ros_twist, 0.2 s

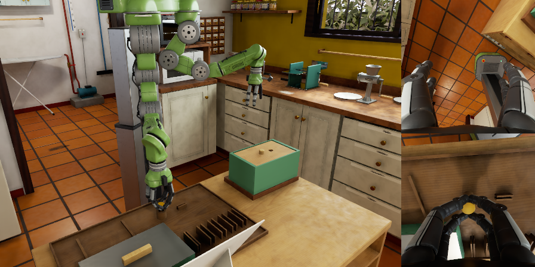R 265 -454 64, 0 0 -100, 53 85 0, 0, tips 19 -5 147, 18 8 147, -18 7 147, -18 -6 147. L 395 354 256, 0 0 -100, 0 -100 0, 126, tips 18 74 147, 18 -74 147, -18 -74 147, -18 74 147. Base. Camera 787 -1255 725, -38 85 -38, 92 40 -1

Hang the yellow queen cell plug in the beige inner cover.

right_twist: {linear: {x: -0.002, y: 0.001, z: 0.040}, angular: {x: 0.00, y: 0.00, z: 0.00}}
right_gripper: {position: 0.000}
right_thumb: {thumb_x: 0.000, thumb_y: 0.000, thumb_z: 0.000}
right_index: {index_x: 0.000, index_y: 0.000, index_z: 0.000}
right_middle: {middle_x: 0.000, middle_y: 0.000, middle_z: 0.000}
right_ring: {ring_x: 0.000, ring_y: 0.000, ring_z: 0.000}
left_twist: {linear: {x: 0.000, y: 0.000, z: 0.000}, angular: {x: 0.00, y: 0.00, z: 0.00}}
left_gripper: {position: 0.126}
left_thumb: {thumb_x: 0.000, thumb_y: 0.000, thumb_z: 0.000}
left_index: {index_x: 0.000, index_y: 0.000, index_z: 0.000}
left_middle: {middle_x: 0.000, middle_y: 0.000, middle_z: 0.000}
left_ring: {ring_x: 0.000, ring_y: 0.000, ring_z: 0.000}
cmd_vel: {linear: {x: 0.000, y: 0.000}, angular: {z: 0.00}}
